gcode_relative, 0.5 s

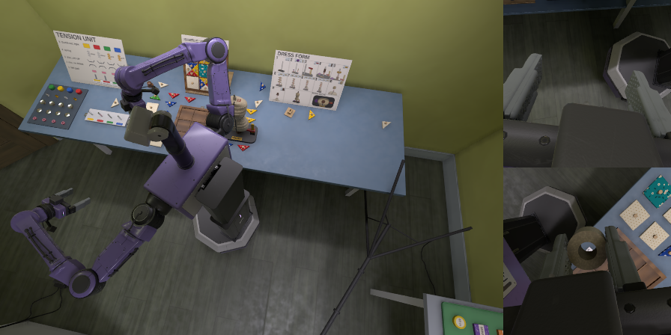R 345 -45 425, 9 33 -94, 97 -25 0, 37. L 442 350 248, 7 -70 -71, -100 -9 0, 89. Base. Camera -366 179 1331, 19 -30 -93, -85 -53 -1

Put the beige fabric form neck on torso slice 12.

T1 G91 G1 X0.0 Y-0.5 Z-0.1 A0.0 B0.0 C-0.5 S0.1
T2 G91 G1 X0.6 Y-0.8 Z0.4
M100 (base) 10.9 -1.2 -13.1
